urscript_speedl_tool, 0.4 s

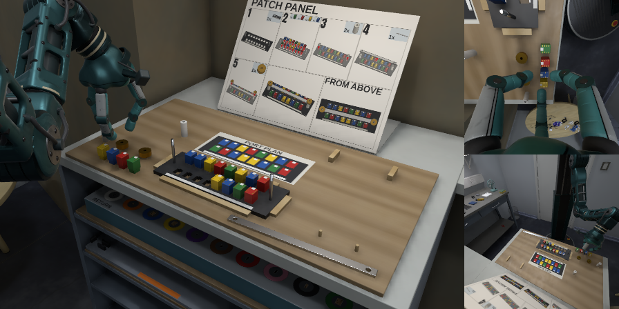R -228 372 738, 0 100 0, -90 0 -44, 34, tips 0 -26 153, 21 12 152, -22 13 152. Base. Camera 464, 0 51 86, 100 0 0

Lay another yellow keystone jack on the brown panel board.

speedl(in_tool([0.180, -0.139, -0.005, 0.00, 0.00, 0.00]), a=5)
rq_move(196)
set_thumb([0.000, 0.000, 0.000])
set_index([0.000, 0.000, 0.000])
set_middle([0.000, 0.000, 0.000])
set_base([0.000, 0.000, 0.000])
